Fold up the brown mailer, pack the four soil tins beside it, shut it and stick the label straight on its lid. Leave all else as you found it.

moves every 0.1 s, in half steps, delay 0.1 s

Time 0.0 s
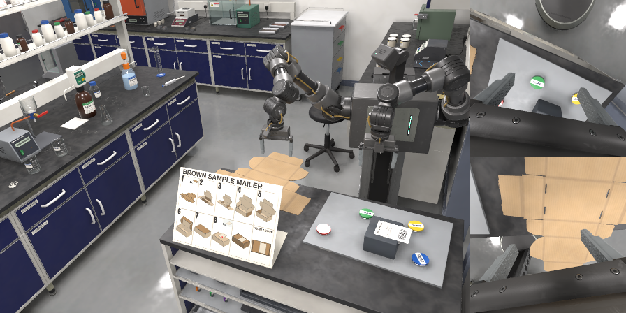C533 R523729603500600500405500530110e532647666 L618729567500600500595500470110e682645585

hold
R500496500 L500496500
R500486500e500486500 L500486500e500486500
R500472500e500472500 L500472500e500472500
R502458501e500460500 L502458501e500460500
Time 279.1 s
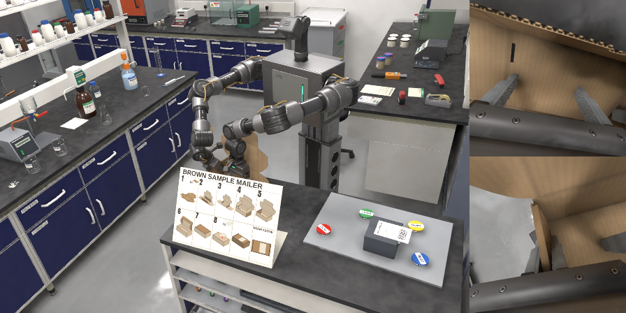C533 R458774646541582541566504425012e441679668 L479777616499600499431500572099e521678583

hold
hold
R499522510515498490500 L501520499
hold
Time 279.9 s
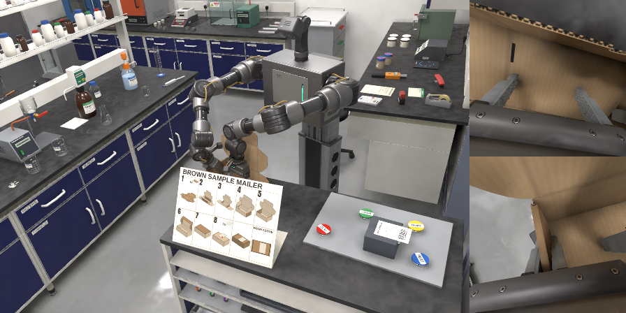C533 R459774646542581541566504425012e442680667 L479777616499600499431500572099e521678583

hold
hold
hold
hold
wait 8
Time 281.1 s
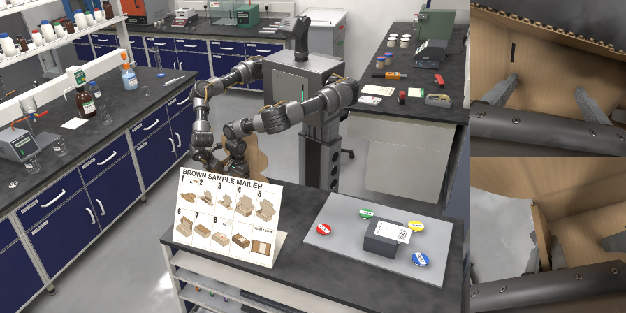C533 R459774646542581541566505425012e442680667 L479777616499600499431500572099e521678583

R499524510514496488497
R500522511
hold
R501522514
R501522514518498489497
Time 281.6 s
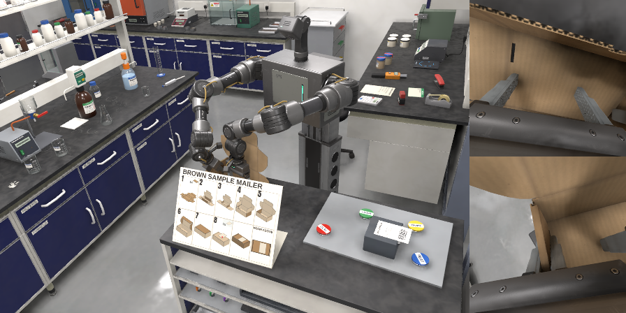C533 R459774646542581540566503425010e442680667 L479777616499600499430500572099e521678583

hold
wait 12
R501520514514498491500
R499516513
R500514511512498492500
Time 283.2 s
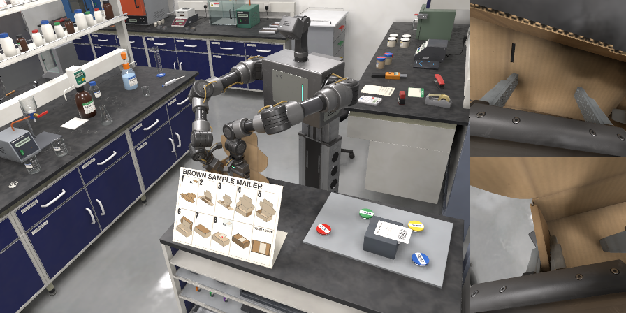C533 R459774646542581540566503425010e442680668 L479777616499600500430500572099e521678583

R499512510511498494500
R500510508510500495500 L501518499
R499508507508500497500
R499506504
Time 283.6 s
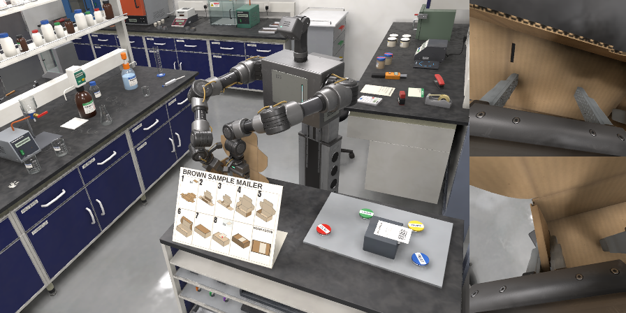C533 R459774646542581540566503425010e441679668 L479777616500600500430500572099e521678583

R499504504506500497500
R497502503504500498500
R499500501504500498500 L501516499
R499498501
